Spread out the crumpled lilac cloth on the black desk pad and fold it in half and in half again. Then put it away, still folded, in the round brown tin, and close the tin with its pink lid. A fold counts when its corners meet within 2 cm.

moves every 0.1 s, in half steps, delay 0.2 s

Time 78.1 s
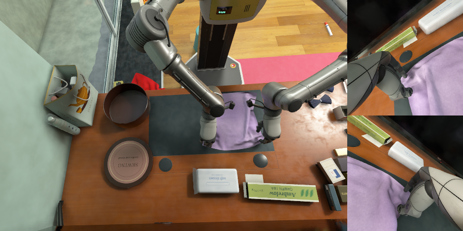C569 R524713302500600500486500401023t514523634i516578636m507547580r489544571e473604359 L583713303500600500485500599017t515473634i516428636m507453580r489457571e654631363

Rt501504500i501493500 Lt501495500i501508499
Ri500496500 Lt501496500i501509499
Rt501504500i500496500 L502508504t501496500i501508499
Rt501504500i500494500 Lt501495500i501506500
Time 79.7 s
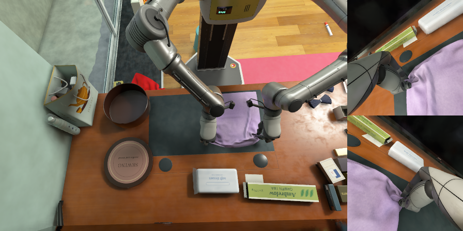C569 R524713302500600500486500401000t516537635i518555635m507547581r489544571e473604359 L583713304500600500485500599000t517459635i518445636m507453577r489457568e654631363

Rt502518494i502486494m500500498r500500499 Lt506457476m500500497r500500497
Rt504534486i505471485m500500496r500500497 Lt506457476m500500497r500499497
R500508502t506545476i508461474 Lt506457476m500500497r500499497
Rt506544477m500500497r500500497 L502508502t506457476m500500497
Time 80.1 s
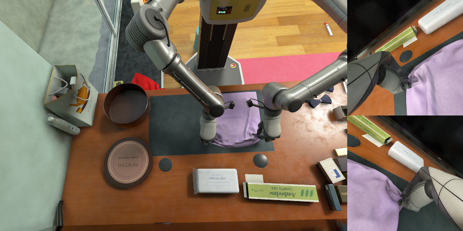C569 R524713302500600500486500401000t516537635i518553635m507547580r489544571e473604359 L583713304500600500485500599000t517459635i518445636m507452573r489456565e655631363

Rt506544476m500500497r500500497 Lt506457476m500500497r500499498
Rt506544476i508461474m500500497r500500497 Lt506457476m500499498
Rt506544476m500500497r500500497 Lt506457476r500498499
Rt506544476m500500497r500501497 L504508502t506457476
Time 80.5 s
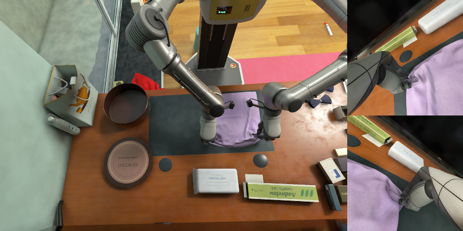C569 R524713302500600500486500401000t517539634i519553635m507547575r489544566e472604359 L583713304500600500485500599000t517459635i518445636m507452569r489455561e654631363

Rt506544477m500500497r500501497 Lt506457476
R502502500t506544477m500500497 L504504502t506457476
R502498502t506544477m500501497r500501498 L504498502t506457476
R500486506t506544476 L502486506t506457476
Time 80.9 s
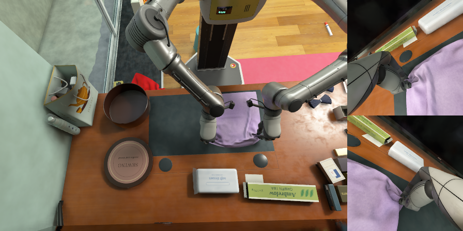C569 R524713302500600500486500401000t517539634i519553635m507547571r489545562e472604359 L583713304500600500485500599000t517459635i518445636m507451568r489453560e655631363

R500470510500498500500t506544476m500501498r500501499 L502472512500502500500t506457476
R500454518502494500500t506544476m500501499 L502454518502504502500t506457476
R498440524504490500500t506544476 L500442526504508502500t506457476
R498434534506486500500t506544476 L500434534506512500500t506457476
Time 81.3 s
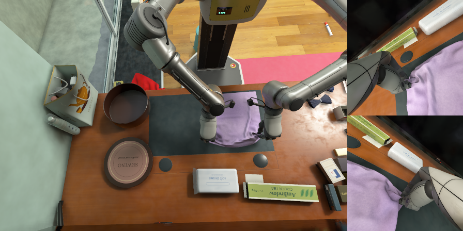C569 R524711303500600501486501401000t517540635i519553635m507548568r489546561e471602360 L583711304500600500486500599000t517459635i518445636m507451568r489453560e656629364

R496428540508482500500t506544476 L500430540506514500500t506457476
R494424546510482500500t506544476 L500426546510514502500t506457476
R496424552510482500500t506544476e454454544 L500424552512512502500t506457476
R496424556512486500500t506544476e456458546 L500426556514510502500t506457476
